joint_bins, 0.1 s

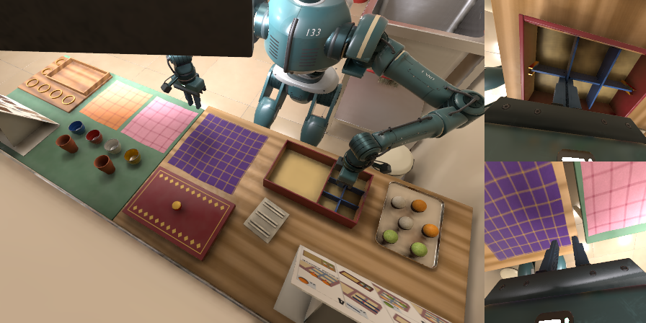R joints 89 65 -82 121 93 -96 56, 382 -265 122, 0 0 -100, 0 -100 0, 26. L joints 65 74 -73 117 80 -87 133, 382 333 32, 0 0 -100, 100 1 0, 2. Torso joints 304. Base. Camera 860 268 785, -44 -31 -85, -51 86 -5

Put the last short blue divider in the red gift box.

128 128 128 128 128 128 128 61 128 128 128 128 128 128 128 42 128 128 128 128
